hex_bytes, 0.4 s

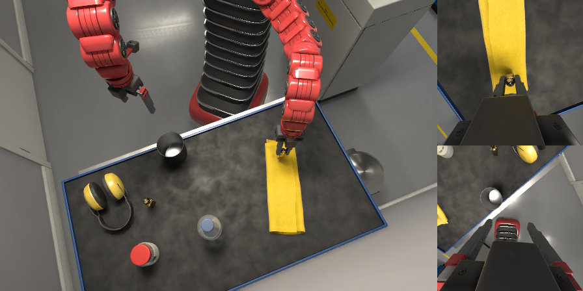R -254 713 385, 0 100 0, -91 0 41, 80. L 187 919 306, -1 98 -17, -100 -1 -1, 20. Camera 996, -3 94 34, 100 3 0

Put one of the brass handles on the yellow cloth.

80A7FF8058008007FF0009978069ED80C8F57FDD92
